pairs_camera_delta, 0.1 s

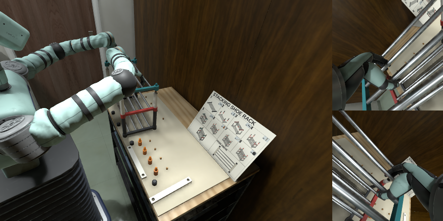R -164 -133 952, -10 80 59, 90 -18 39, 42, tips 13 12 104, 20 69 105, 6 65 105. L -264 -269 1120, -10 81 58, -90 17 -40, 44, tips 13 -10 104, 20 -68 106, 5 -65 105. Base. Camera 783, 7 -80 -60

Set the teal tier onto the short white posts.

R: position x=+0 y=+0 z=+0 rotation rx=-0.1 ry=+0.0 rz=+0.0 grip=-15 thumb thumb_x=+0 thumb_y=+8 thumb_z=-1 index index_x=+0 index_y=-4 index_z=+0 middle middle_x=+0 middle_y=-3 middle_z=-1 | L: position x=+0 y=-1 z=-1 rotation rx=+0.0 ry=+0.0 rz=+0.0 grip=-14 thumb thumb_x=+0 thumb_y=-8 thumb_z=-1 index index_x=-1 index_y=+5 index_z=-1 middle middle_x=+0 middle_y=+2 middle_z=-1 | base forward=+0 left=+0 turn_left=+0.0
